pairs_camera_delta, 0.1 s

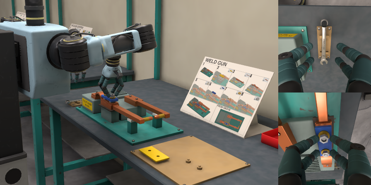R -128 -1 1746, -9 91 41, -88 13 -46, 21, tips 19 -18 131, 19 18 131, -19 19 131, -19 -19 131. L -321 -72 2002, 0 95 31, -54 -26 80, 49, tips 19 33 131, 19 -32 131, -19 -32 131, -19 33 131. Base. Camera 611, 1 -96 -27

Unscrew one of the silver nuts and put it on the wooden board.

R: position x=+11 y=-1 z=+2 rotation rx=-0.4 ry=+37.5 rz=+10.6 grip=-1 thumb thumb_x=+0 thumb_y=+0 thumb_z=+0 index index_x=+0 index_y=-1 index_z=+0 middle middle_x=+0 middle_y=-1 middle_z=+0 ring ring_x=+0 ring_y=+1 ring_z=+0 | L: position x=+0 y=+0 z=+0 grip=+1 thumb thumb_x=+0 thumb_y=+0 thumb_z=+0 index index_x=+0 index_y=+0 index_z=+0 middle middle_x=+0 middle_y=+0 middle_z=+0 ring ring_x=+0 ring_y=+0 ring_z=+0
